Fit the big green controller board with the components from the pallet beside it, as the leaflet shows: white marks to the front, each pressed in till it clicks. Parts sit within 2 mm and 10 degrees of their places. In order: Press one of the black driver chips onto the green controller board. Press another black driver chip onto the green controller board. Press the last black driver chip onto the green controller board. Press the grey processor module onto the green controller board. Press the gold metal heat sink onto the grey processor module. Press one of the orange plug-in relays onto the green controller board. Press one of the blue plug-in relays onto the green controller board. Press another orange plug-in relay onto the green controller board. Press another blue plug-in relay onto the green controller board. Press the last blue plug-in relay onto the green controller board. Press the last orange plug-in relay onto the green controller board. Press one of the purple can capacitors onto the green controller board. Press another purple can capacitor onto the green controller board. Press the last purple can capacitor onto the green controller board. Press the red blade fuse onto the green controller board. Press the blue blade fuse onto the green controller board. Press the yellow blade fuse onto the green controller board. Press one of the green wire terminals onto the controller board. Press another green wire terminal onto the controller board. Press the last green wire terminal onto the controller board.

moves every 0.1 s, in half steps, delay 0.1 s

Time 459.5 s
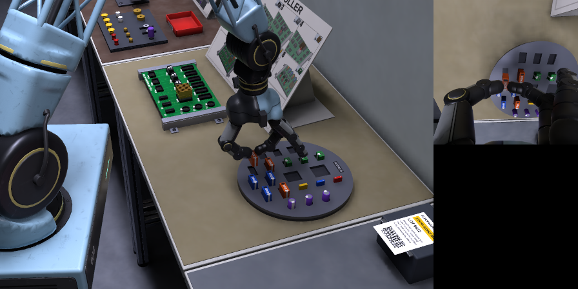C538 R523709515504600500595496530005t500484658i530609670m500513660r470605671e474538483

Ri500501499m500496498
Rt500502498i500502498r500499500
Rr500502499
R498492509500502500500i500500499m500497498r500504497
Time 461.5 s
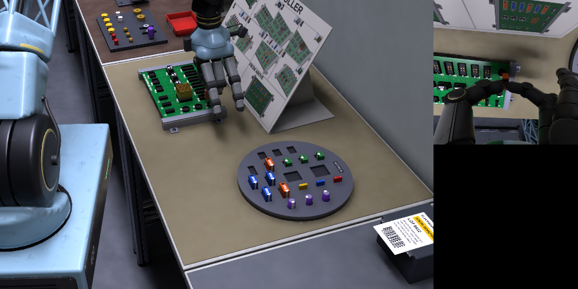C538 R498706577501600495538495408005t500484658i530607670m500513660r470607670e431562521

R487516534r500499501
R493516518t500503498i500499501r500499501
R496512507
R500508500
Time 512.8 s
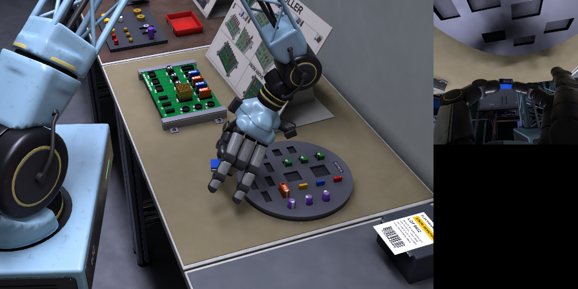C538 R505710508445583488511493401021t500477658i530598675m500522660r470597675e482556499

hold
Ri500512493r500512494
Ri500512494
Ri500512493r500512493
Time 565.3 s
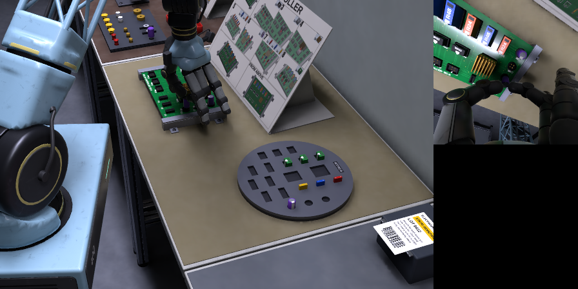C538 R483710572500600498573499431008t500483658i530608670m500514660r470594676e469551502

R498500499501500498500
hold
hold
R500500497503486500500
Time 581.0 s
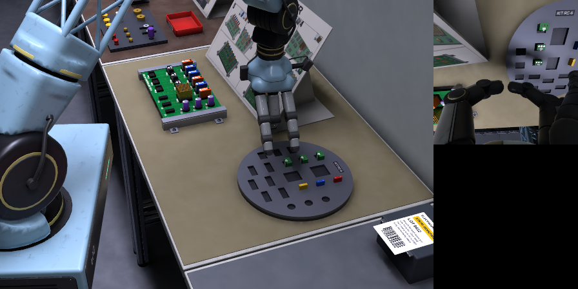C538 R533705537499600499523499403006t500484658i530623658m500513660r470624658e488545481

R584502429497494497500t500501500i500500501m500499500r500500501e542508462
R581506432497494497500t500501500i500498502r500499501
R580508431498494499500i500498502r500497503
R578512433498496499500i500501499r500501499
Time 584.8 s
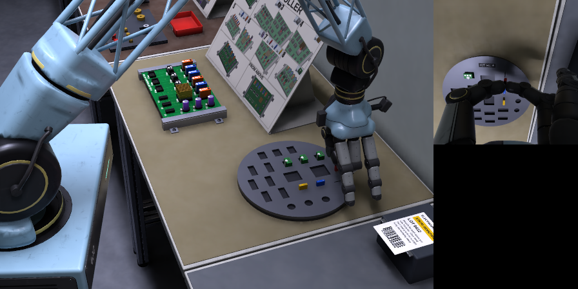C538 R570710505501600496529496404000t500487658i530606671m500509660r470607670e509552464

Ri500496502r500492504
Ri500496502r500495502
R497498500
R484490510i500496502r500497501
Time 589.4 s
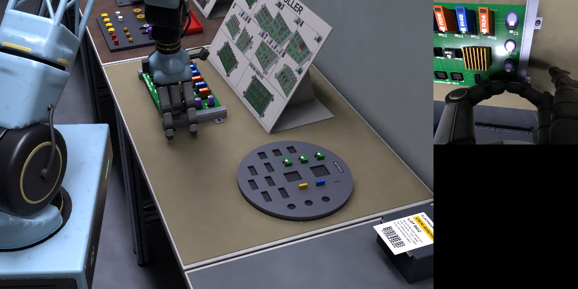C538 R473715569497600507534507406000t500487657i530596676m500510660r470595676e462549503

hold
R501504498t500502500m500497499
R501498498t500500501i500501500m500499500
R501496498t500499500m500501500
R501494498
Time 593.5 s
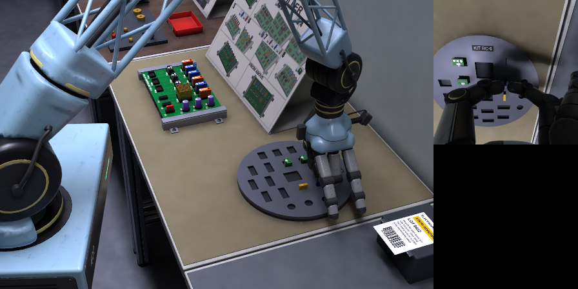C538 R560717502501600496529496404003t500486657i530625656m500513660r470624657e508552466

hold
hold
R500500500
hold
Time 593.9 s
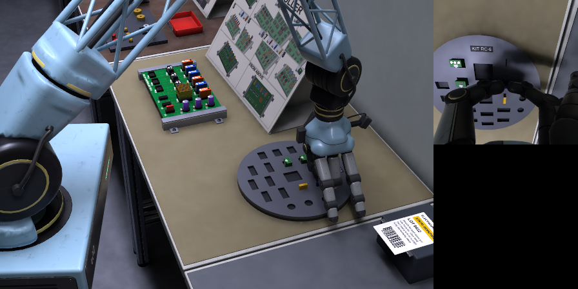C538 R560719502501600496529496404003t500486657i530625656m500513660r470624657e508553466

R500500500t500501500m500499500
Rt500504500m500495500
hold
Rt500504500m500495500
Rt500499500i500499501m500499499
R500494500t500501498i500496504m500496497r500498502
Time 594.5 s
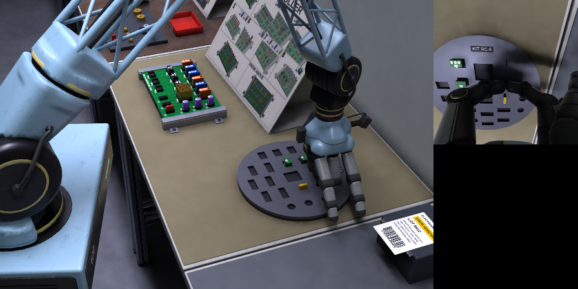C538 R560719502501600496529496404000t500488658i530625656m500510661r470624657e508553466

R500486500t500502497i500493506m500494496r500494505
R498476499t500503498i500493506m500495497r500493506
R498468499t500504498i500492506r500492506
R500470500i500492506r500492506
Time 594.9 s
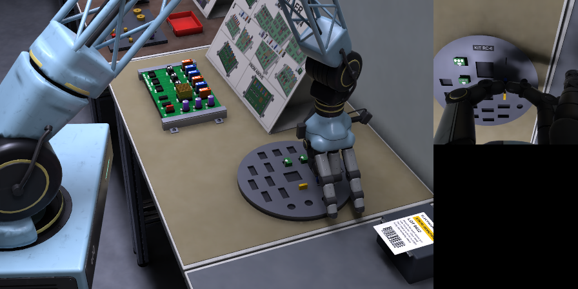C538 R560715502501600496529496404000t500487658i530619662m500509660r470619661e507551465

R500476500i500492506r500492506
R502484501i500492505r500492505
R500490500i500492505r500492505
R501496498i500492505r500492505
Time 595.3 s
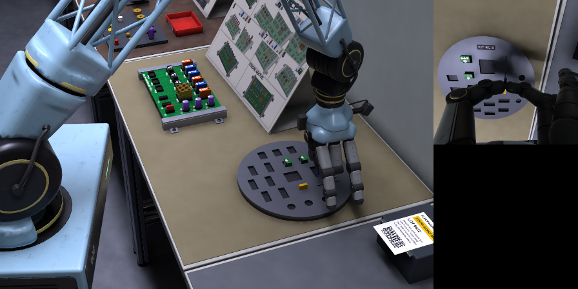C538 R560710502501600496529496404000t500487658i530609669m500509660r470609668e504548464

Ri500492505r500492504
R500500500i500493504r500492504
Rr500492504
R497496500
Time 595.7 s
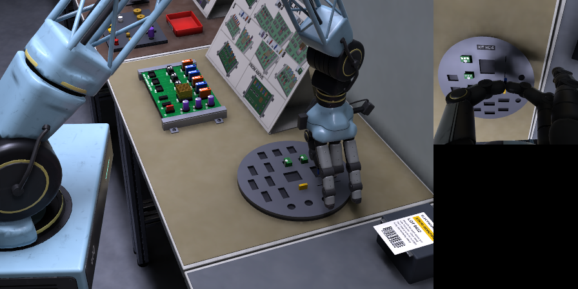C538 R560710502501600496529496404000t500487658i530600674m500509660r470600673e504547464

R488482508i500498501r500496503
R475468521
R452468541
R432476555502500501500
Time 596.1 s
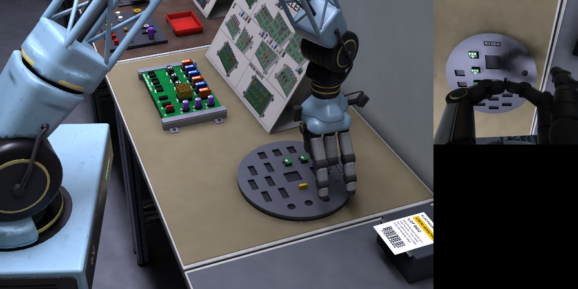C538 R556705505501600497529496404000t500487658i530598675m500509660r470596676e501545464

R419486565
R416488565502498501500e460486526
R415492567e461490527
R416494568502498501500
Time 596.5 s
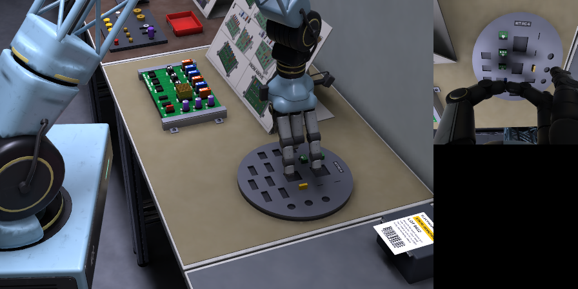C538 R539702519501600498529497404000t500487658i530598675m500509660r470595677e492541470

R415496569502498501500
R415498569502498501500
R416500571503498503500
R416502571503498503500
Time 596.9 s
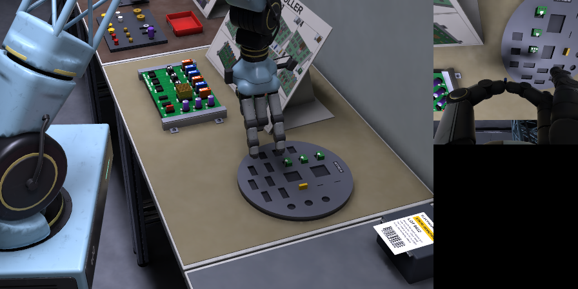C538 R521702534500600499530499405000t500487658i530598675m500509660r470595677e482539477

R416502571502498501500
R415500569502498501500
R413502568503498503500e467506532
R415504567e469508534
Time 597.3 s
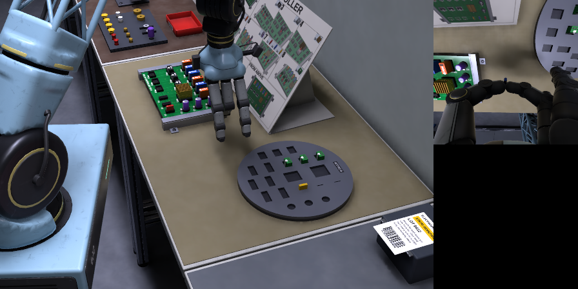C538 R502702550499600500532500405000t500487658i530598675m500509660r470595677e474540486

R417506566503498500500e463510537
R417506566503496500500
R419510565
R424516562
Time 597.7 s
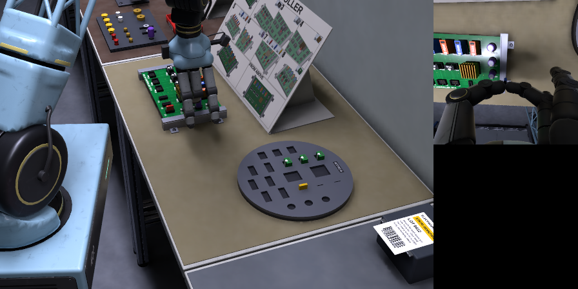C538 R484703565499600501534501406000t500487658i530598675m500509660r470595677e466543494

R435522552502500501500
R451526539
R472526524
R485524511
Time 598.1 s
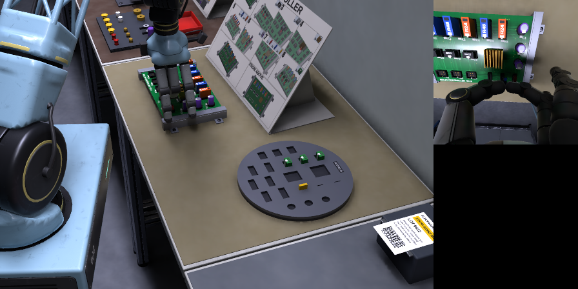C538 R471709575499600501534502406000t500487658i530598675m500509660r470595677e459548503

R492516504
R497510500
hold
hold
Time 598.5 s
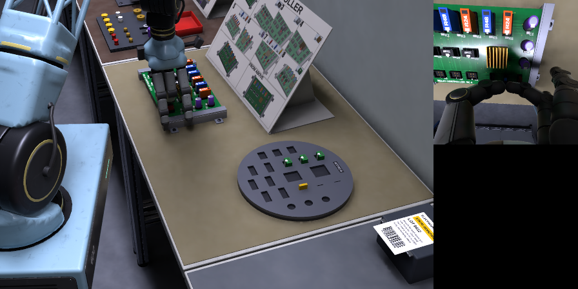C538 R470712576498600502534502406000t500487658i530598675m500509660r470595677e458550506

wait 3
R501502498
R501504498
R500506500
R500508500
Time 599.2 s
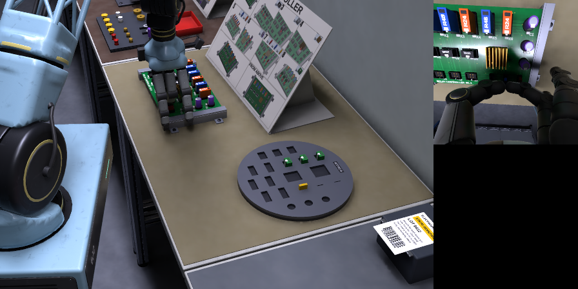C538 R470712576498600502534502406000t500487658i530598675m500509660r470595677e458551506

R500510500498500499500
R501510498i500499500m500496499
R500514500498500499500
R501514498
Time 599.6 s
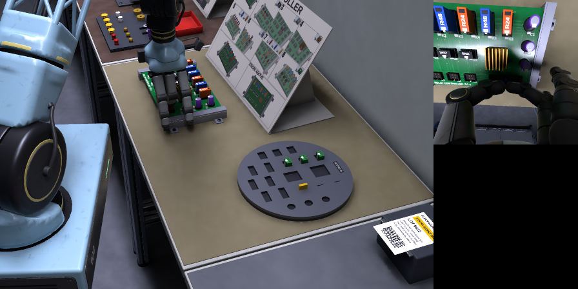C538 R470714576499600501534501406000t500487657i530597676m500510659r470595677e458552507

R500514500i500498501
R501514498
hold
Rm500494498
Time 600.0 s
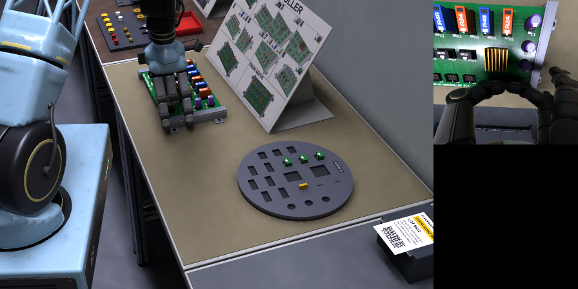C538 R470715576499600501534501406000t500487657i530595676m500510659r470595677e457552508

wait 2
R501506498t500502499m500497499
R501502498t500501500m500500501
R501498498t500499500m500501500
hold
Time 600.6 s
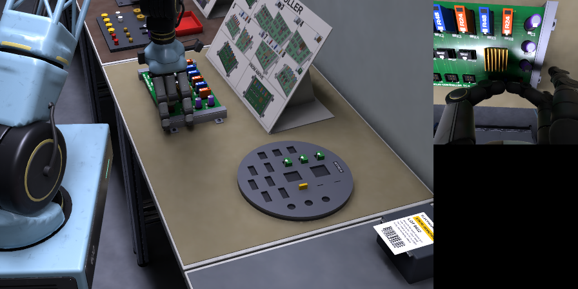C538 R470715576499600500534501406000t500487657i530595677m500510659r470595677e457552508

R500494500
R498488499e506494492
R498480499i500510495m500501500r500510495
R504474495500498500500t500499500i500517491r500517491
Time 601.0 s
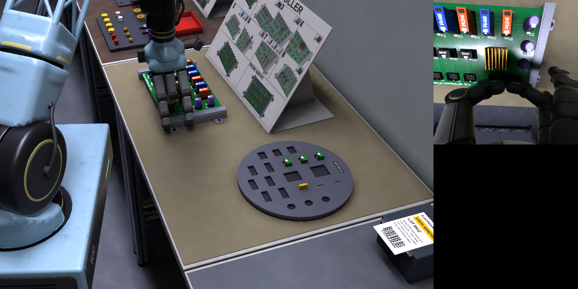C538 R470713576499600501534501406001t500486657i530595676m500511659r470595676e458552507

R522478480500484500500i500517490m500502501r500517490
R543486458500464500500t500499501i500515490r500514491
R558492444499440502500i500511492
R559494443497420500500i500511491r500508494
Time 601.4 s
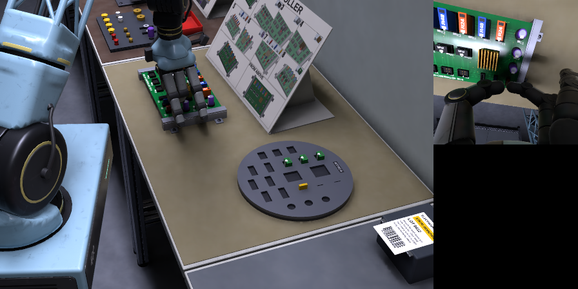C538 R477709570500600501551501414003t500486658i530615665m500512660r470612667e462548502

R554496446498410499500i500508493r500505496
R549498452498410499500r500505496e570496452
R546498455498410499500i500505496r500505495
R546500458500410500500r500506494
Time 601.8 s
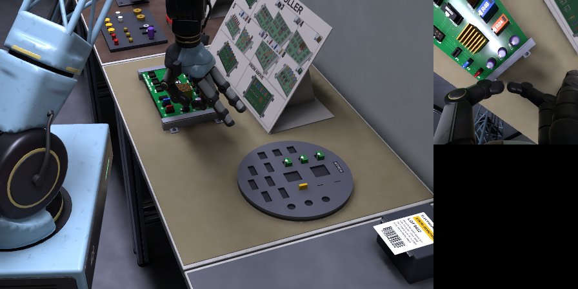C538 R488708559501600499593499465004t500485658i530621660m500512660r470619662e476546492

R542502460500410500500i500503497
R542502460500412500500r500505496
R541502458500412500500
R541500458500410500500e562508445
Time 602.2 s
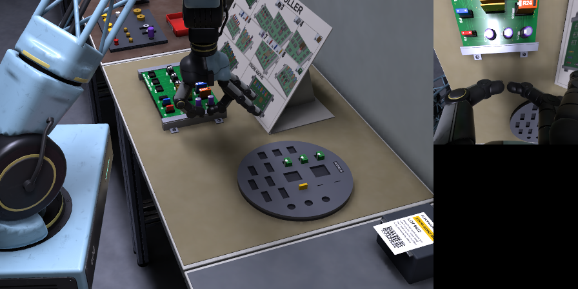C538 R498708551501600500595499532004t500485658i530625657m500512660r470620661e489547482

R542498460501412498500r500504496e560510441
R544500461501414498500e559512440
R542500460500416500500e557516439
R543500458500418500500r500504496e557518436
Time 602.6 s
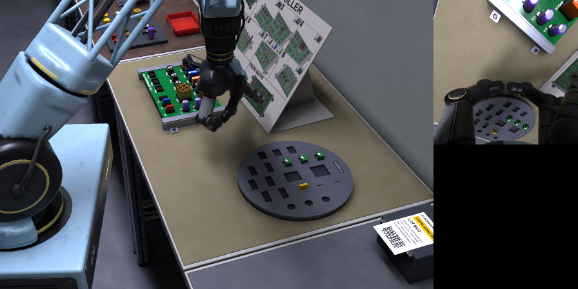C538 R508708541502600502548497588004t500485658i530625657m500512660r470621660e505549466

R545502457500422500500e555520432
R546500455500424500500e554522430
R552500447500428500500
R566502438502438501500
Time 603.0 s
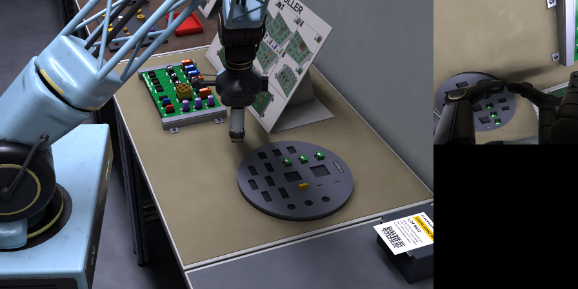C538 R516708533500600503498497600004t500485658i530625657m500512660r470621660e514553455

R578504427502454501500
R582504422500478500500
R579504423
R575508427e519512432
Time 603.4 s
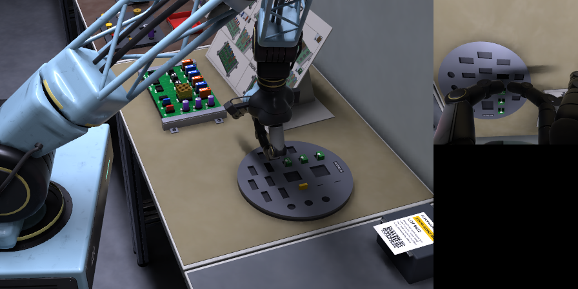C538 R532709517499600504470496595004t500485658i530625657m500512660r470622660e522556436

R571510432
R560514441
R546514455
R530516473
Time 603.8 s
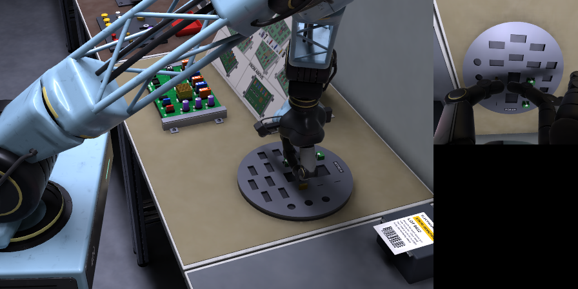C538 R546711503499600504471496596004t500485658i530625657m500512660r470622660e526559423

R517516486
R506514492
R503508497
R500504500
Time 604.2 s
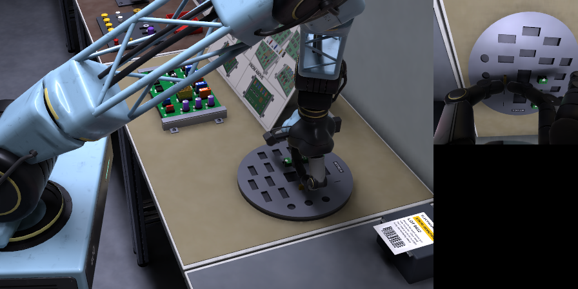C538 R550715500499600503471496596004t500485658i530625657m500512660r470622660e528562420

hold
hold
hold
R498510499
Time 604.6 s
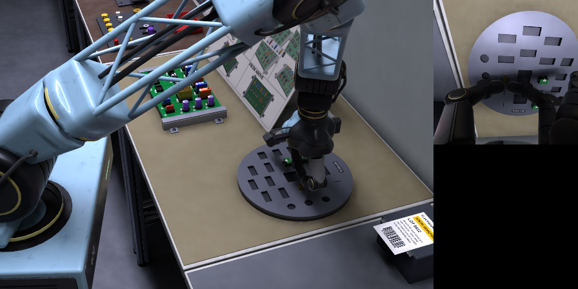C538 R550715500499600503471497596004t500485658i530625657m500512660r470622660e528562421

R498520499
R500518500
R500510500
R500504500
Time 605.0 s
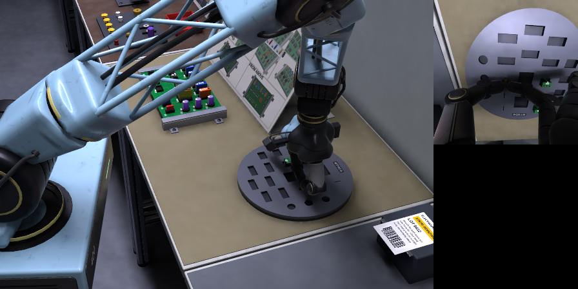C538 R550718500499600503471497596004t500485658i530625657m500512660r470622660e529563422

hold
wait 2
Rt500504500m500497500r500503497
Rt500505500m500495500
Rt500505500
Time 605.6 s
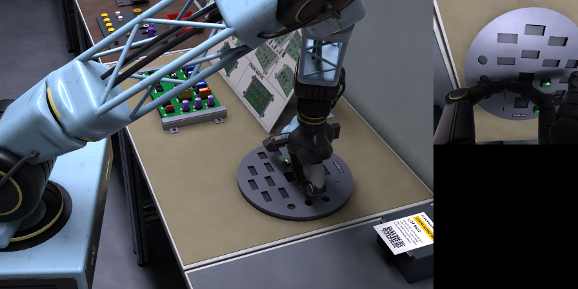C538 R550718500499600503471497596001t500486658i530625657m500511660r470621660e529564422

Rt500501499i500499501m500499499
R498498499t500502498i500496504m500496497r500502498
R500492497t500503497i500493506m500494496r500497503
R501480498i500493506r500493505
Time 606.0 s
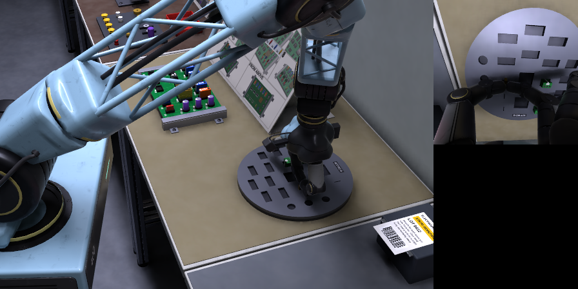C538 R550718500499600503471497596000t500488658i530623658m500510660r470620661e529564422

R500470500i500492506r500492506
R499468502i500492506r500492505e491486482
R499472502i500492506r500492505e493490484
R501482498i500492505r500492505e493492489
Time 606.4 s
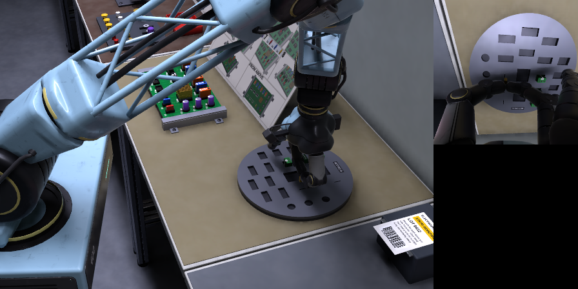C538 R550712500500600503471497596000t500488658i530614666m500510660r470610668e527561420

R500488500i500492505r500492505e495494493
R500492500i500492505r500492505e498496496
Ri500492505r500494503e498498499
R500500500
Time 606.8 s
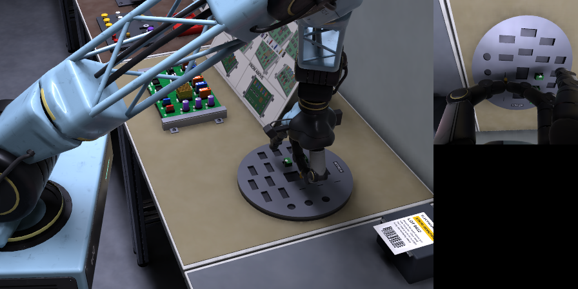C538 R550710500499600503471497596000t500488658i530604672m500510660r470601674e526559418

hold
Ri500499500r500497501
R495490506
R484474515
